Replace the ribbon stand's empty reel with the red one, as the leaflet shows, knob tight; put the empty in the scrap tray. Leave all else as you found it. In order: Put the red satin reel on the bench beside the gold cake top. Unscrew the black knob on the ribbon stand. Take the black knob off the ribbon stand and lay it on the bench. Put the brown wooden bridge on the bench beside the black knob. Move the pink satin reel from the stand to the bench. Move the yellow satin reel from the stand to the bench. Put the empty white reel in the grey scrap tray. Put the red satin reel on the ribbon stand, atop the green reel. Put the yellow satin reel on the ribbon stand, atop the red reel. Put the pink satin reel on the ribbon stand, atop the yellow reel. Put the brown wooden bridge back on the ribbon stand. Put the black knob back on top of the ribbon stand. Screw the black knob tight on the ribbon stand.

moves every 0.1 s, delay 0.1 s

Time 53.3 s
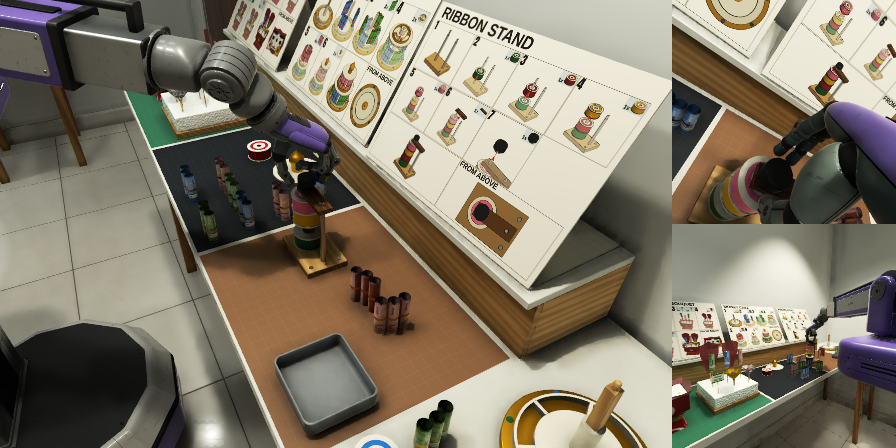C538 R490616430498600501598502521040t515520622i524575623m506575623r491531578l482533569e440563426

R500499501498557499500
R500499501498558499500
R500499500498559500500
R500499500498559500500
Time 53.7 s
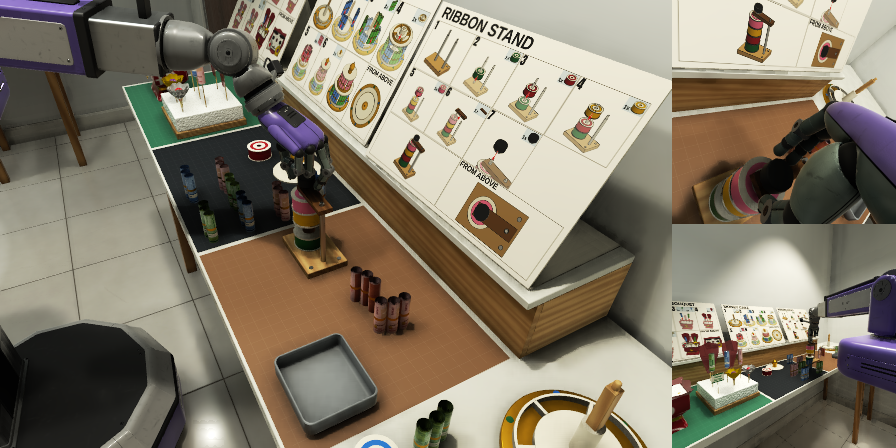C538 R490616431500600502584502445041t515520622i524575623m506575623r491531578l482532570e440563443

R500498499498560501500
R500498499498560501500
R500499500498559501500
R500499500499559501500
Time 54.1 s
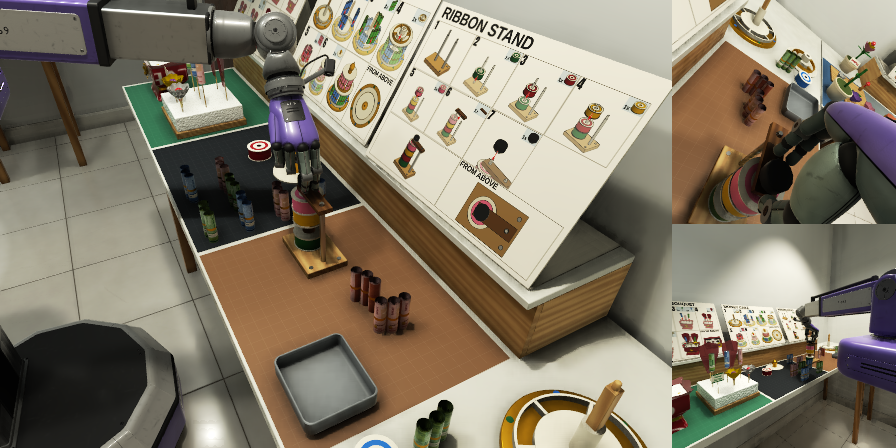C538 R490616431501600501517501402041t515520622i524575623m506575623r491531578l482532570e456563455

R500499500500559501500
R500498499500557502500
R500498499500539502500
R500498499500517502500
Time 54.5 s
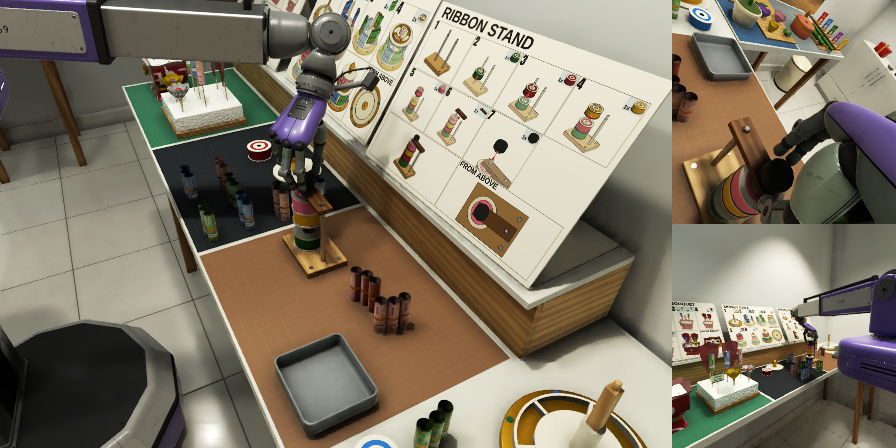C538 R490616431502600500441501419041t515520622i524575623m506575623r491531578l482532570e478563454

hold
hold
Rt500501500m500499500
Rt500505500i500496500m500495500
hold
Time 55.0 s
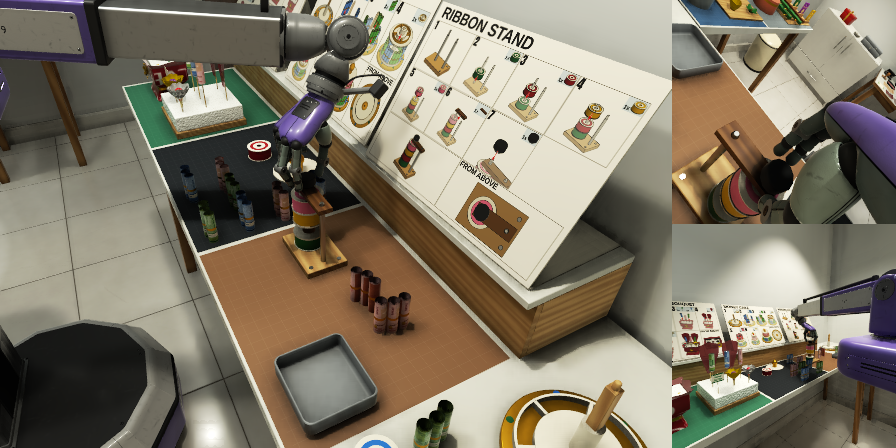C538 R490616431500600500430500429040t515520622i524575623m506575623r491531578l482532570e482564452

Ri500496500m500495500
Rt500504500i500496500m500495500
Ri500496500m500495500
Rt500503500i500496500m501500500
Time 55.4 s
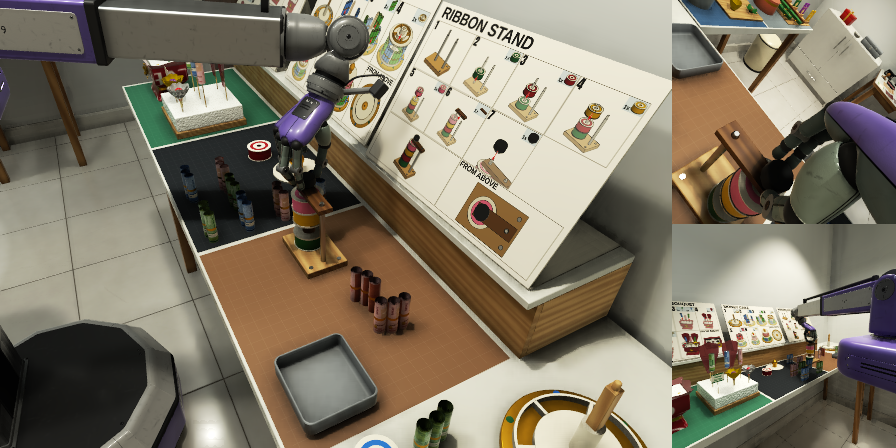C538 R490616431500600500430500429030t515525622i524570623m506569623r491531578l482532570e482564452

Rt500499500i500496500
R499499500500497500500t500502500i499500500m500497499
R499500500500479500500t501509498i499497499m500493498r500500498l501500499
R499500500500457499500t501514496i499495499m499491497r501499496l501499496
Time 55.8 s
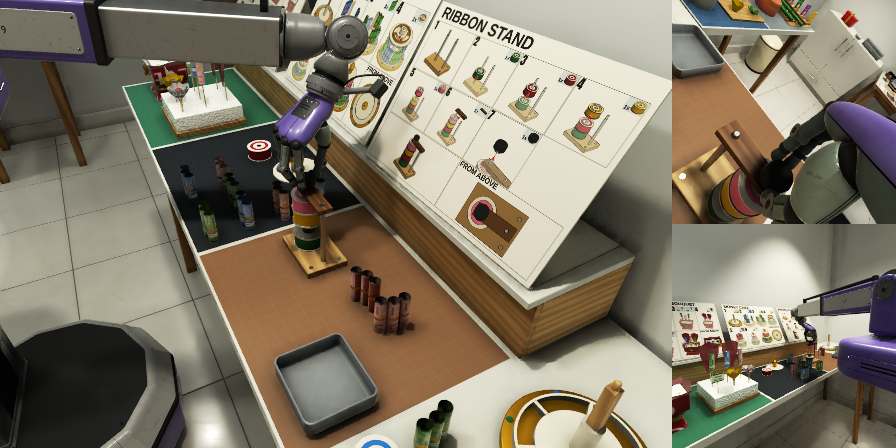C538 R490616431500600500433500426028t515525622i524568623m506568623r491531578l482532570e482564452

R499499500500444499500i500493499l502499496
R499499499500440499500t501514495m500491497r500499496l502499496
R499499499500439500500t501516495i499492498m500490497r500499496l502500496
R499499499500438499500t501517494r500499496l501499496
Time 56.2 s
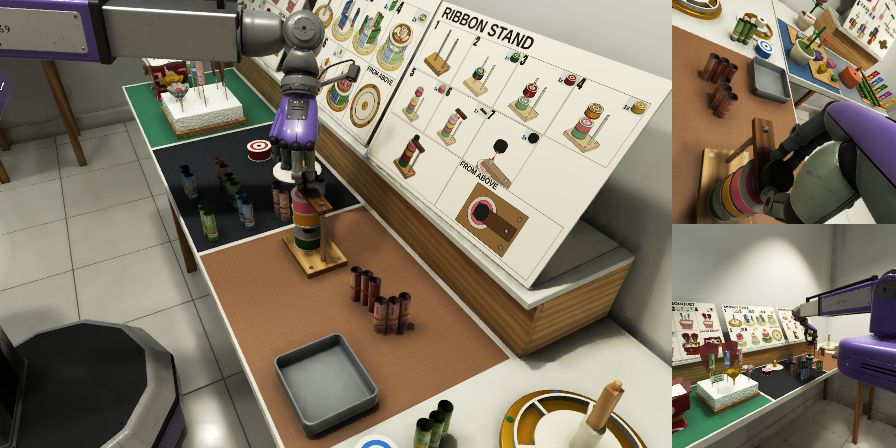C538 R490616431500600501501501400025t516527622i524567623m506567623r492530574l483531565e465563457

R499499499500439499500r500499496l501499496
R498499499500439498500r500499496l500499496
R499499499500440498500
R499499499501441499500t499517495r500499496
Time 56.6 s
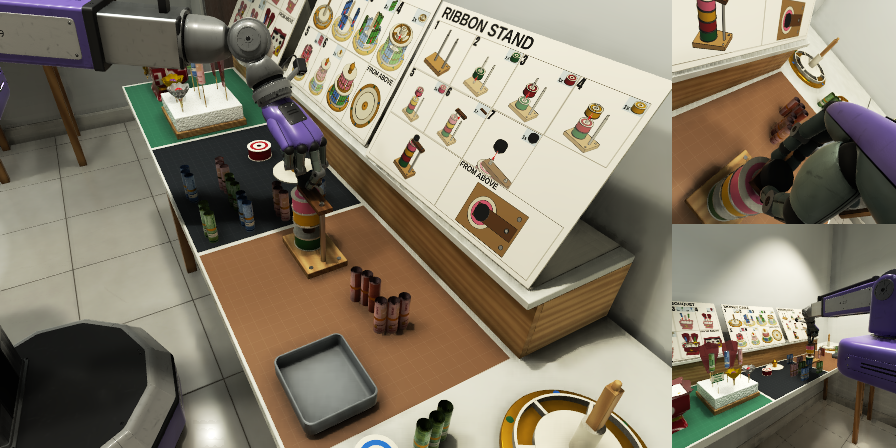C538 R490616431499600500575501434025t517527621i524567623m506567623r492529570l484530560e444563449

R499499499501442499500r500499496l500501499
R499499499501442499500
R499499498501441499500t499516495r500500496l500501499
R500499498501440499500
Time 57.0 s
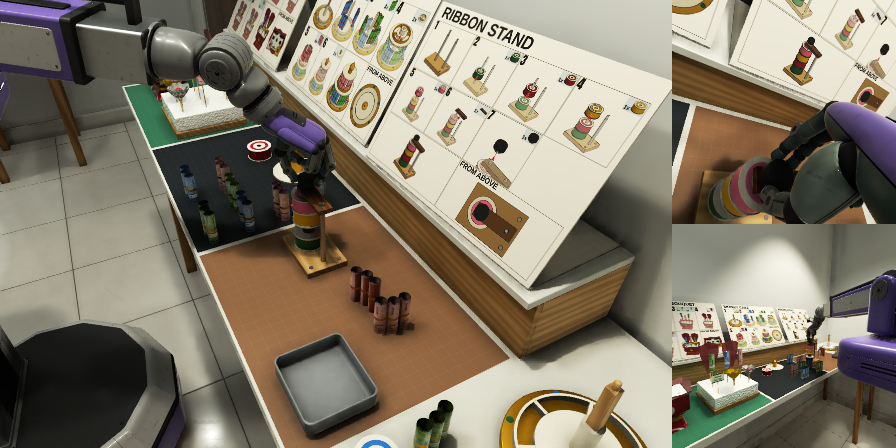C538 R490616431498600499600502508025t516528621i524567623m506567623r492528567l483531558e438563432

R500499499502439499500
R500499499502439500500
R500499499502440500500
R501499499501439500500
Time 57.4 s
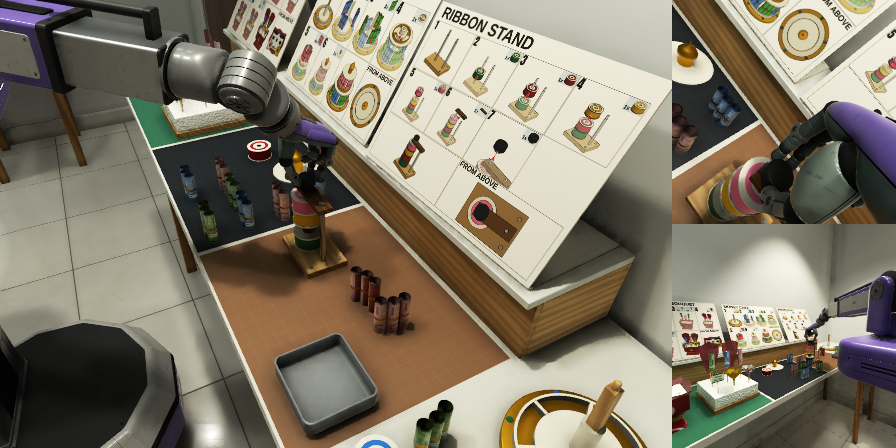C538 R490616431500600499561501579025t516528622i524567623m506567623r492528565l483531557e449563415

R501499499501439501500
R500500499501439501500
R500500499501439501500
R500500499500439501500
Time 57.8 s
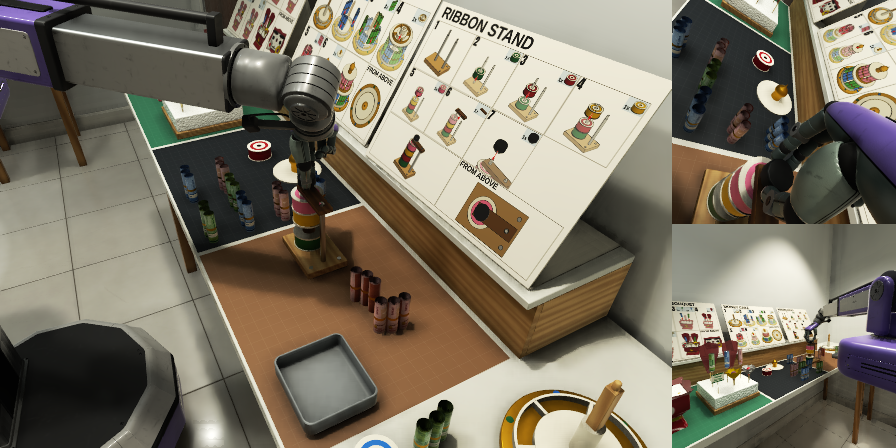C538 R490616430501600499483501599025t516528621i524567623m506567623r492528565l483531557e471563410

R501499500500456502500
R500499500500478502500t498516495r500501498
hold
hold
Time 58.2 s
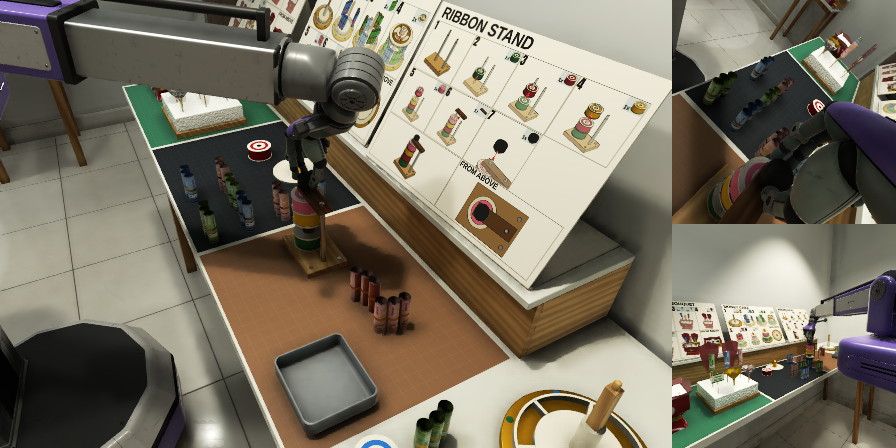C538 R490615431500600500437500578025t515528621i524567623m506567623r492529565l483531557e485563416

Rt499514496m500491497
Rt500506499i499497500m500496499r500500499
R500499500500501500500t501500500i500501500m500501500r500500501
R500499500500503500500t500499500r500500501
R500499500500508500500i500501500m500501500r499500500
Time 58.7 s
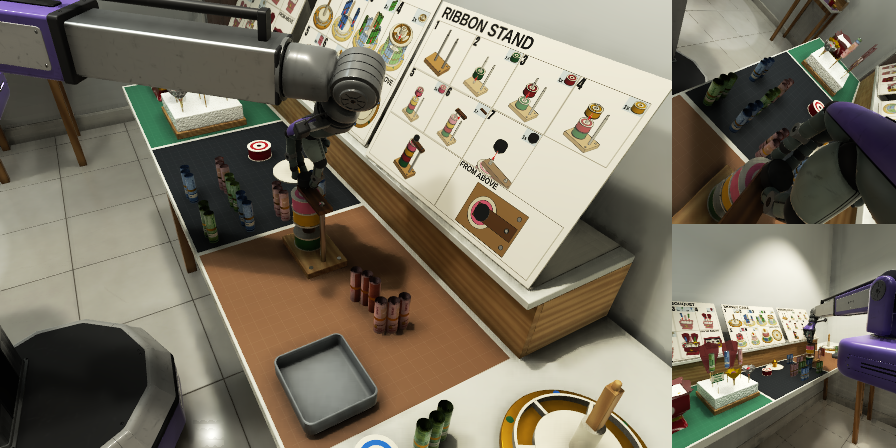C538 R490615431500600500438500579027t515527622i524568623m506569623r492529565l483531557e486564416

R499499500500516500500t500499500r500500499
R499499499500532500500t500498500i500502500m500502500
R499500499500548500500t500494500i500506500m500506500r500500501l500500502
R499499500500557499500i500508500r499501505l499501505
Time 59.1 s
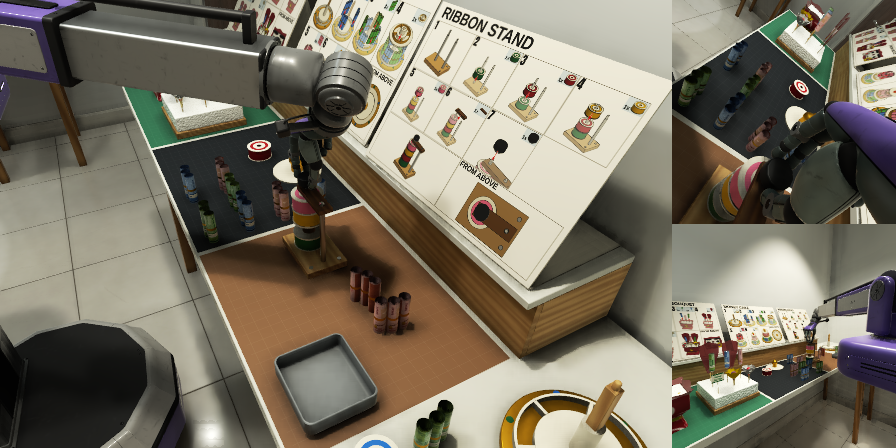C538 R491615430499600499466500594031t515525622i524571623m506570623r492529565l483531557e481563413

R498498500500559499500t500496500i500505500l499500506
R498498501500559499500i500501500m501501499l500501509
R498499500500559499500r500501503l500500507
R499499500500559499500r500501503l500501505
